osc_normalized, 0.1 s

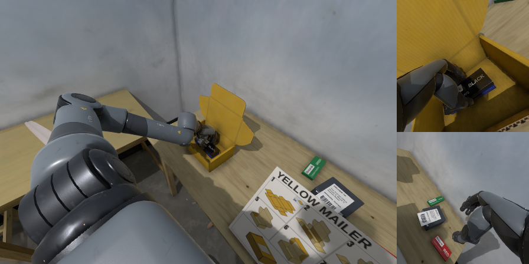R 545 -244 352, 8 2 -100, 97 25 9, 57, tips 17 10 123, 27 83 124, 6 84 125, -16 83 121. L 534 387 38, 0 0 -100, -99 16 0, 44, tips 18 -14 124, 26 -74 125, 6 -74 125, -15 -74 121. Base. Head 43 46. Camera 109 55 673, 51 48 -72, 68 -73 0

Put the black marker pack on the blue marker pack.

[0.000, 0.000, 0.000, 0.000, 0.000, 0.000, -0.18, 0.000, 0.000, 0.000, 0.000, 0.000, 0.000, 0.000, 0.000, 0.000, 0.000, 0.000, 0.000, 0.000, 0.000, 0.000, 0.000, 0.000, 0.000, 0.06, 0.000, 0.000, 0.000, 0.000, 0.000, 0.000, 0.000, 0.000, 0.000, 0.000, -0.006, 0.000, 0.000, 0.000, 0.000, 0.000, 0.000]
